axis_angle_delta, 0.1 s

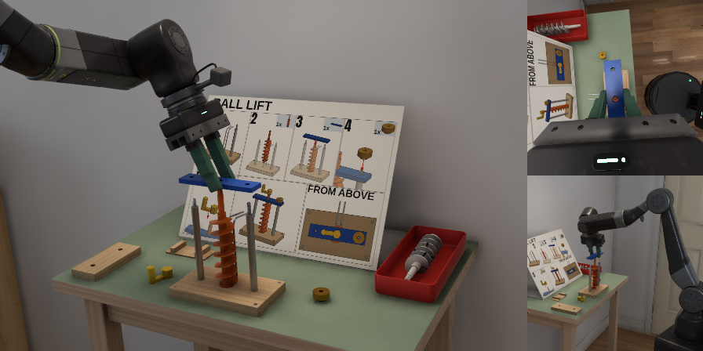R 606 16 202, 11 -39 -91, -97 -26 0, 29. Camera -67 -748 531, 68 67 -31, 69 -72 -5

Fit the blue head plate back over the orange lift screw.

position: 0.0 0.0 -0.6; gripper: 0.0
